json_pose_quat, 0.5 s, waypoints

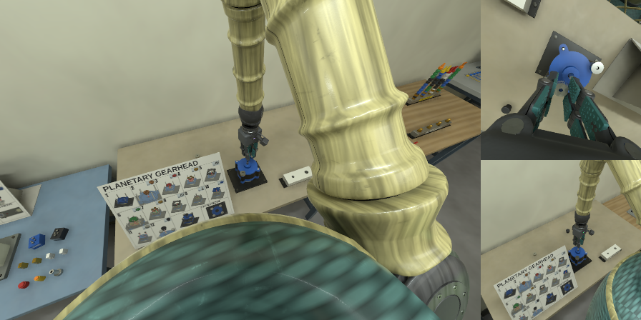R 574 -247 167, 0 -1 -100, -19 98 0, 21. Base. Head -21 53. Camera 119 -27 793, 55 -22 -80, -37 -93 0
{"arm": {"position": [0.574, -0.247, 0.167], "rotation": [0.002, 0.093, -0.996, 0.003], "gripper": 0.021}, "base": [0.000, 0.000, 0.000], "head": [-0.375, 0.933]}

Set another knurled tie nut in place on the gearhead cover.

{"arm": {"position": [0.592, -0.195, 0.143], "rotation": [0.003, 0.220, -0.975, -0.003], "gripper": 0.001}}
